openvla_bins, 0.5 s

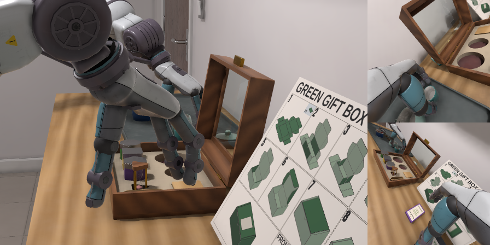R -56 78 716, -2 97 25, 74 -16 65, 119, tips 21 -14 152, 30 130 154, 6 130 155. L -2 10 1404, 0 97 25, -94 -8 33, 61, tips 21 -17 153, 30 -99 155, 5 -99 154. Base. Camera 423, 1 -97 -26

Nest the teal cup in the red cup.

128 128 128 128 128 128 255 128 128 128 128 128 128 128 128 128 128 131 129 128 128 128 117 128 123 128 128 131 128 129 131 128 128 128 128
